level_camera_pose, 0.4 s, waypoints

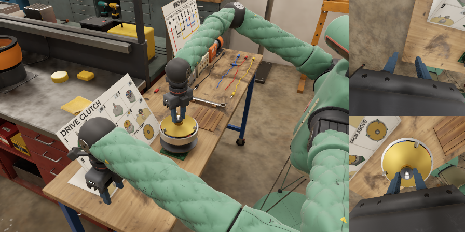R 4 647 824, 0 100 0, 78 0 62, 33. L -180 609 447, 0 100 0, 44 0 90, 46. Base. Camera 807, -1 61 79, 100 2 0
R501662456500600500578500562033 L455652362500600500544500590046 B500500500

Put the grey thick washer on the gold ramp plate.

R501662456500600500578500562044
